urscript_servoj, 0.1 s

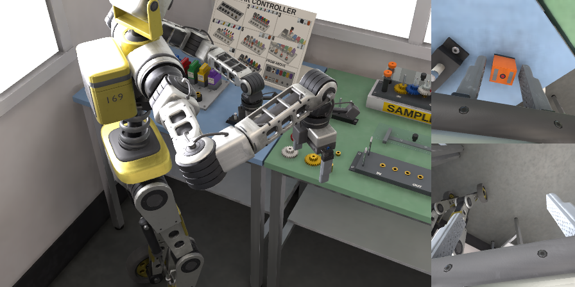R joints 50 104 -33 110 105 -103 12, 290 -475 352, 0 0 -100, 0 -100 0, 110. L joints 51 15 -82 92 52 -88 57, 371 8 24, 0 0 -100, -31 -95 0, 45. Torso joints 483. Base. Camera -230 -1254 1232, 26 70 -67, 92 -38 -4
servoj([0.8783, 1.8165, -0.5828, 1.9133, 1.8277, -1.8049, 0.2065]) # right
rq_move(0) # right
servoj([0.8914, 0.2639, -1.4330, 1.6028, 0.9143, -1.5364, 0.9896]) # left
rq_move(151) # left
set_torso([0.483])
set_base([0.000, 0.000, 0.0000])

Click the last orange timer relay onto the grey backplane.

rq_move(244) # left
set_base([0.000, 0.000, -0.0001])
